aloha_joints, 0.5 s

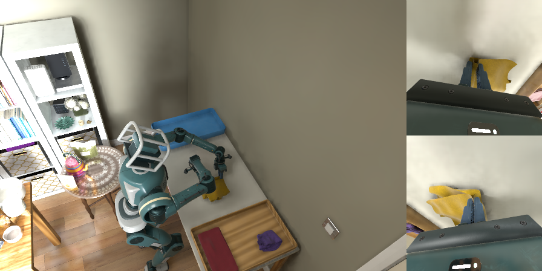R joints 89 -10 -115 80 -99 80 -86, 424 63 797, 22 -24 -94, 5 97 -24, 4. L joints 73 20 -88 62 -87 68 39, 560 64 787, -2 -32 -95, 1 -95 32, 12. Torso joints 355. Base. Camera -37 -936 2451, 27 62 -73, 93 -36 4
[1.273, 0.347, -1.529, 1.078, -1.519, 1.192, 0.677, 0.11, 1.559, -0.171, -2.013, 1.393, -1.735, 1.390, -1.498, 0.03, 0.355, 0.000, 0.000, 0.000]

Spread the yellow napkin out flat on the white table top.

[1.275, 0.380, -1.529, 1.101, -1.520, 1.197, 0.668, 0.36, 1.549, -0.202, -2.004, 1.351, -1.727, 1.392, -1.510, 0.29, 0.355, 0.000, 0.000, 0.000]
